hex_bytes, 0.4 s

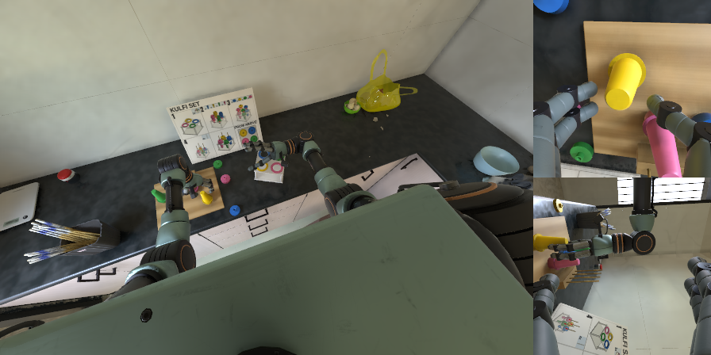R -64 571 395, -94 0 -34, 0 -100 0, 126, tips 0 -75 146, 12 74 147, -12 74 147. L -292 748 334, 12 99 4, -93 12 -33, 50, tips 0 34 145, 12 -33 147, -12 -33 147. Base. Head -20 61. Camera 832, 0 88 48, 100 0 0

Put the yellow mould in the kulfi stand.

8008008008008008000008008008008008008008008008008788047FB80080080099C800800800800800800800800800800800800800800
